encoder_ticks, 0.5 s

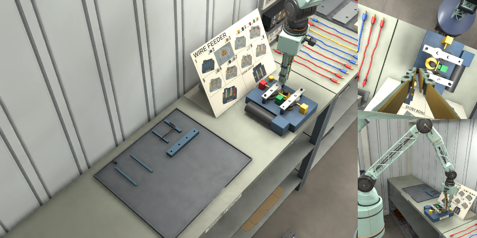R joints 23 42 111 0 27 145, 699 -278 890, 0 0 -100, -22 98 0, 9. Torso joints 146. Base. Camera 122 929 2099, 46 -46 -76, -73 -69 -3
2306,2528,3307,2050,2356,3695,9,146,0,0,2048

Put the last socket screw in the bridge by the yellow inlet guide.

2305,2515,3305,2051,2372,3692,15,146,0,0,2048
